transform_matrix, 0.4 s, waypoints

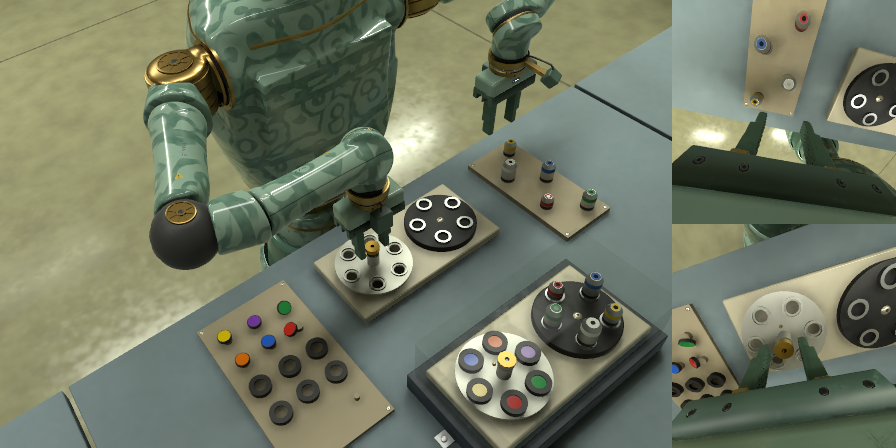R 367 -90 932, 0 1 -100, 4 100 1, 39. L 316 261 985, -1 0 -100, 0 -100 0, 47. Camera 936 -494 1764, -58 34 -74, 58 81 -8
right matrix: -0.999 0.043 0.004 0.367 0.043 0.999 0.007 -0.090 -0.004 0.007 -1.000 0.932; gripper: 0.039
left matrix: 1.000 -0.001 -0.006 0.316 -0.001 -1.000 0.001 0.261 -0.006 -0.001 -1.000 0.985; gripper: 0.047

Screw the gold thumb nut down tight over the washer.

right matrix: -0.897 -0.442 0.000 0.367 -0.442 0.897 0.007 -0.090 -0.004 0.006 -1.000 0.932
left matrix: 1.000 -0.001 -0.005 0.317 -0.001 -1.000 0.001 0.261 -0.006 -0.001 -1.000 0.985
